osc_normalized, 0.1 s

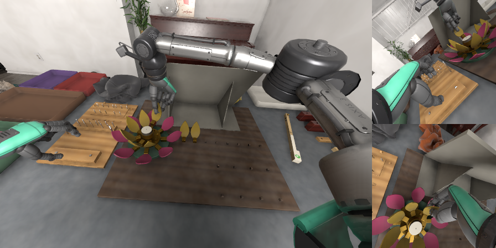R 553 -48 130, -32 27 -91, 69 -60 -41, 0, tips 13 40 123, 25 51 126, 5 53 125, -10 43 56, -22 42 51. L 491 239 96, 33 -26 -91, -71 57 -42, 58, tips 15 -10 124, 24 -84 125, 6 -83 126, -10 -41 66, -21 -39 60. Base. Camera 172 -26 430, 67 -25 -70, -29 -95 6

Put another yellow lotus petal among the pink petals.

[0.006, -0.002, -0.013, -0.013, 0.004, -0.014, 1.00, 0.000, 0.000, 0.000, 0.000, 0.000, 0.000, 0.000, 0.000, 0.000, 0.000, 0.000, 0.000, 0.000, 0.000, 0.000, 0.000, 0.000, 0.000, 0.000, 0.000, 0.000, -0.23, 0.000, 0.000, 0.000, 0.000, 0.000, 0.000, 0.000, 0.000, 0.000, 0.000, 0.000, 0.000, 0.000, 0.000, 0.000, 0.000, 0.000, 0.000]
